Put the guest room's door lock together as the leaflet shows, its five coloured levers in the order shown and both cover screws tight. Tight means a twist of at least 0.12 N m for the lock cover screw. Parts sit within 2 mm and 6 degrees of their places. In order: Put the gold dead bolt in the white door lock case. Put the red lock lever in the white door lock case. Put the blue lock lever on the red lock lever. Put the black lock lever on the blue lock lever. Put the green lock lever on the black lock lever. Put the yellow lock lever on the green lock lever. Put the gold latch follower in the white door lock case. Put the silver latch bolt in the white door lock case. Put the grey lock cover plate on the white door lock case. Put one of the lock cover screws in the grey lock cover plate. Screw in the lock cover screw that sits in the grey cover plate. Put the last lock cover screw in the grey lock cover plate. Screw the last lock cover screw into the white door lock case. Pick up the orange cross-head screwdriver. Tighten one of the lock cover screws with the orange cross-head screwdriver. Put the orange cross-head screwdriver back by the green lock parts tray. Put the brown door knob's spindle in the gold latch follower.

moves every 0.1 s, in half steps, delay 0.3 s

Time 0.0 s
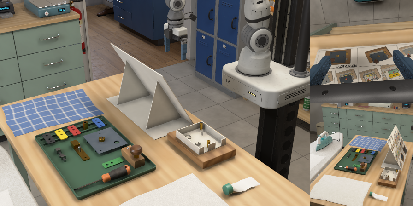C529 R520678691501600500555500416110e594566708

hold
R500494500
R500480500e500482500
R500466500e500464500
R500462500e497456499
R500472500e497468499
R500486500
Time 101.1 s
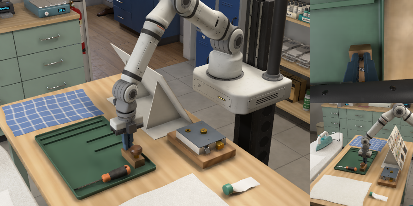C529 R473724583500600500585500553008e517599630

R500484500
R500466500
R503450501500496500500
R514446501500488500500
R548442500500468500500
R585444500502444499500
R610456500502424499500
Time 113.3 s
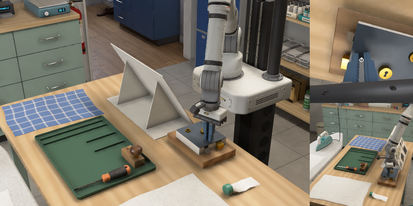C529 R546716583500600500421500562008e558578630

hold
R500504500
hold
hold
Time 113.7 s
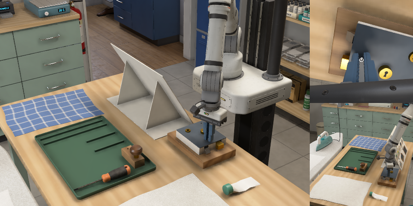C529 R546716583499600500421499562008e558578630

hold
hold
R500502500
hold
R500500500
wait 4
R500500500500500500514
R500500500500500500507
hold
hold
hold
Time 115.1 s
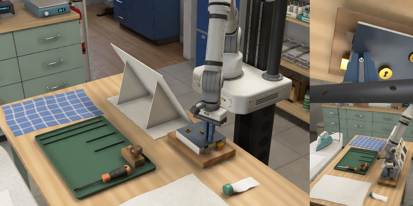C529 R546716583499600500421499562008e558578630

R501498502500484500500
R501498502499468498500
R501498502499470498500
hold
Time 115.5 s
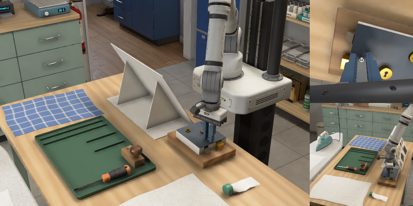C529 R546716583499600500421499561015e558578630

hold
R501500502
R501502502
R503502501
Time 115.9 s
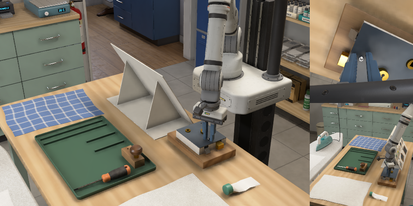C529 R546715583500600500412500548015e558577630

hold
hold
hold
R500498500500500500485
hold
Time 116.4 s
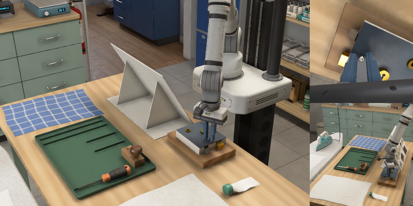C529 R546716583500600500412500548015e558578630

hold
hold
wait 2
R500500500500526500500
R500500500501574497500
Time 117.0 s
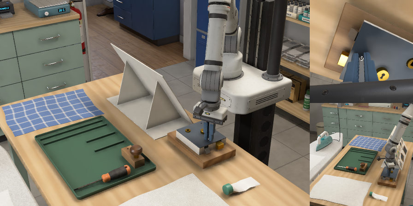C529 R546716583500600500412500548008e558577630

R500500500501610497500
R500500500501624497500
R500500500500626500500
R500500500500628500500
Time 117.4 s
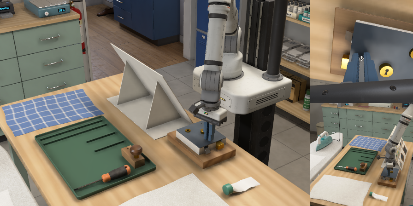C529 R546716583500600500432500574008e558578630

R501500502500628500500
R501500502500628500500
R501500502501628497500
R501500502501626497500
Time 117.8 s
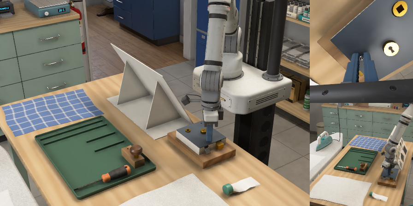C529 R546716583500600500514500599008e558578630

R501500502501626497500
R501500502502628499500
R501500502502628499500
R501500502500628500500
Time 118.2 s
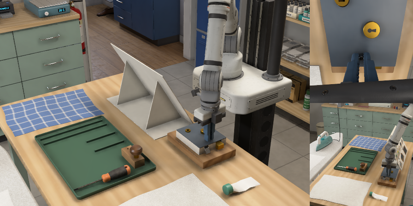C529 R546716583500600500586500552008e558578630

R501500502499626498500
R501500502499626498500
R501500502501628497500
R501500502501628497500
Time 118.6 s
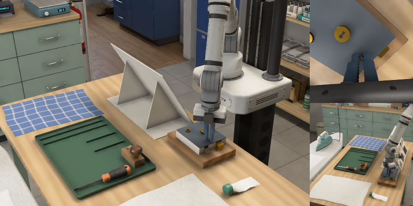C529 R546716583500600500594500465008e558578630

R501500502501628497500
R503500501500628500500
R503500501500626500500
R503500501499626498500
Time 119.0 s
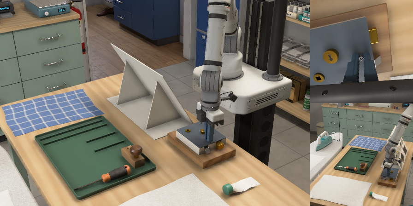C529 R546716583500600500532500405008e558578630

R503500501501628497500
R503500501501628497500
R503500501499628498500
R503500501499626498500
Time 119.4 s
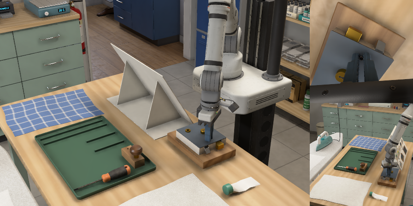C529 R546716583500600500447500415008e558578630

R503500501500600500514
R501500502502554499506
hold
hold
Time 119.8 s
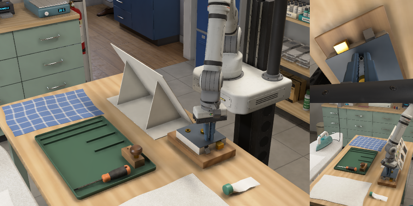C529 R546716583500600500401500487008e558578630

R501498497500472500500
R501496497498424501500
R500496500498388501500
R500498500500374500500
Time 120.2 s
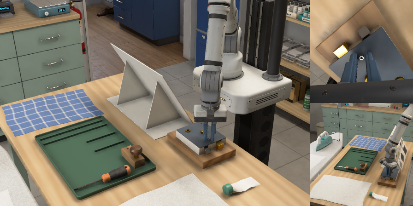C529 R546716583500600501400500500014e558578630

R500500500501372502500
R500500500500372500500
R501500502500372500500
R498500501500372500500
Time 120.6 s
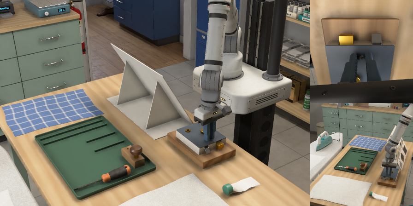C529 R546715583500600500428500431014e558577630

R500500500499372503500
R500500500500372500500
R500500500500372500500
R500500500500374500500
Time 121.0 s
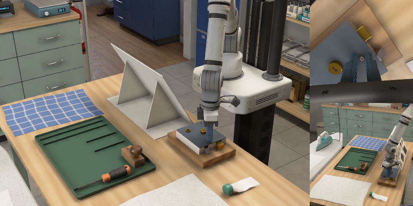C529 R546715583500600500509500400014e558577630

R500500500499372503500
R500498500499372503500
R500498500501372502500
R500500500500372500500
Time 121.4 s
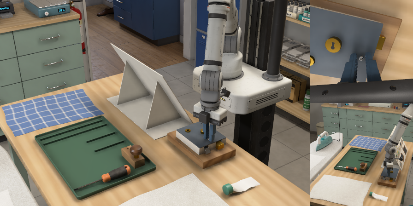C529 R546716583501600500583500445014e558577630

R500502500500372500500
R500502500500372500500
R500502500501400502500
R500502500501448502500
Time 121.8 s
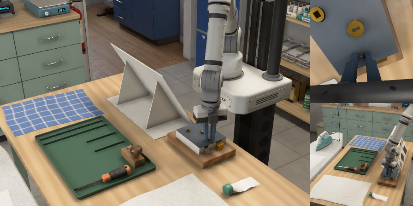C529 R546715583501600500595499531014e558577630

R500500500500484500500
R500500500
hold
R500500500500500500486
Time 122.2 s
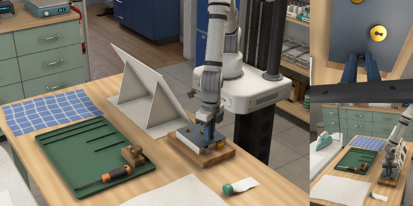C529 R546716583500600501563499577014e558578630

hold
hold
hold
R501500502500510500500
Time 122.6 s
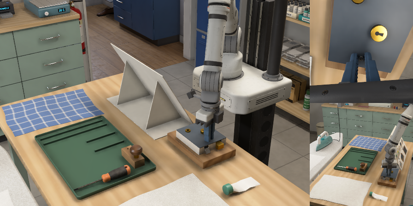C529 R546716583501600501563499578009e558578630

R501500502500550500500
R501500502500596500500
R501500502500622500500
R501500502500628500500
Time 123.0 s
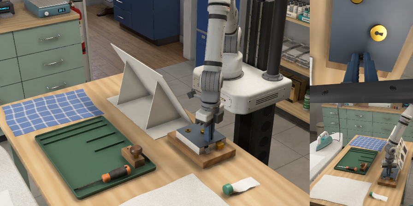C529 R546716583501600500567499574008e558578630

R501500502499628498500
R501500502499628498500
R501500502501628497500
R501500502501628497500
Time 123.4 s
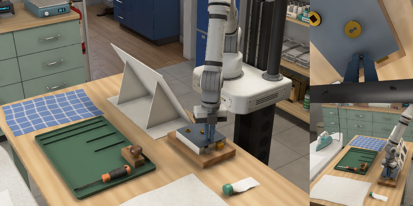C529 R546716583500600500600500500008e558578630

R501498502501628497500
R501498502499628498500
R501498502500628500500
R501498502500628500500
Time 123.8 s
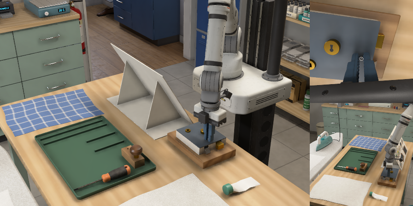C529 R546716583500600500562500422008e558578630

R503498501501628497500
R503498501499628498500
R503498501499628498500
R501498502499628498500
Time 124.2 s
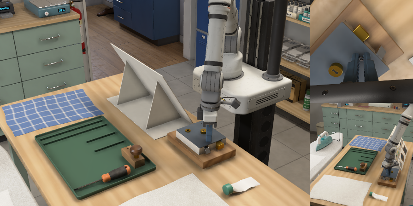C529 R546716583499600500478500402008e558578630

R501498502499628498500
R501498502501620497514
R501498502502578499506
R501498502500532500500
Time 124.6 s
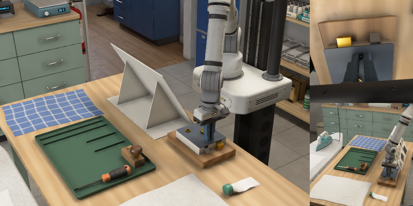C529 R546716583500600500410500456008e558578630

hold
R499500498500500500500
hold
R500500500500492500500
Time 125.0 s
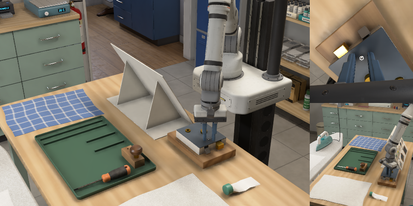C529 R546716583500600500400500501016e558578630

R501498502500454500500
R500496500500412500500
R500496500501388502500
R500498500501384502500
